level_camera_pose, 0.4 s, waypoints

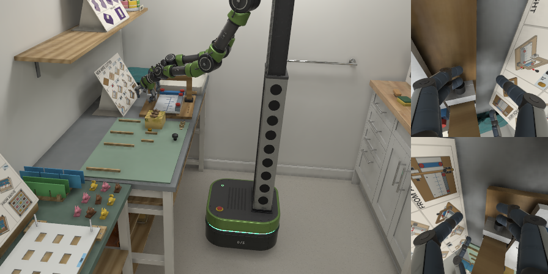R -345 885 2370, -37 88 -29, 92 40 3, 60, tips 0 -39 146, 12 38 147, -12 38 147. L -352 893 2238, -23 93 29, -96 -26 10, 59, tips 0 39 145, 12 -37 147, -12 -38 147. Base. Camera 949, 1 46 89, 100 -3 0
R414721843463588471592540503060t500500500i500500500m500500500 L412723810477593529404474510059t500500500i500500500m500500500 B500500500

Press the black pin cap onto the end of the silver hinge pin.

R417723843478590462594529515030t500514500i500486500m500486500 L412723810477593530404473509060
